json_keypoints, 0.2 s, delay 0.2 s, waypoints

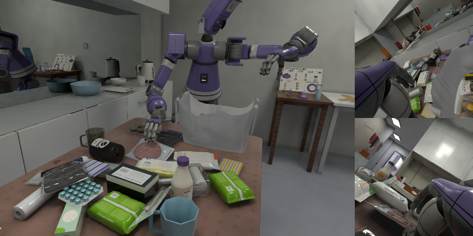R 637 -230 52, 68 -3 -73, 73 -3 68, 41, tips 15 19 124, 21 75 125, 4 74 125, -13 74 121. L 542 272 365, 12 -23 -97, -46 85 -26, 83, tips 15 2 125, 21 -96 125, 3 -96 125, -13 -96 122. Base. Camera 1536 -50 465, -95 -8 -31, -9 100 4
{"right": {"points": [555.0, -227.1, 139.6, 614.7, -229.4, 31.2, 658.9, -231.3, 72.6], "thumb": [15.0, 18.6, 124.3], "index": [21.0, 74.7, 125.0], "middle": [3.8, 73.6, 125.3], "ring": [-12.7, 74.2, 121.5]}, "left": {"points": [527.7, 299.0, 481.0, 518.6, 315.8, 351.8, 565.4, 228.0, 378.2], "thumb": [15.4, 2.1, 124.7], "index": [20.8, -95.7, 125.4], "middle": [3.5, -95.9, 125.2], "ring": [-12.8, -96.3, 121.7]}, "base": [0.0, 0.0, 0.000]}

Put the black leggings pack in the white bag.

{"right": {"points": [554.9, -227.6, 143.4, 612.3, -229.7, 33.8, 657.2, -231.4, 74.0], "thumb": [15.0, 19.0, 124.3], "index": [21.0, 75.1, 125.0], "middle": [3.6, 74.2, 125.2], "ring": [-12.8, 74.9, 121.5]}, "left": {"points": [527.0, 299.4, 481.1, 517.9, 316.3, 351.9, 564.9, 228.2, 378.3], "thumb": [15.4, 1.6, 124.7], "index": [20.8, -96.1, 125.5], "middle": [3.5, -96.0, 125.2], "ring": [-12.8, -96.4, 121.6]}, "base": [0.0, 0.2, 0.000]}
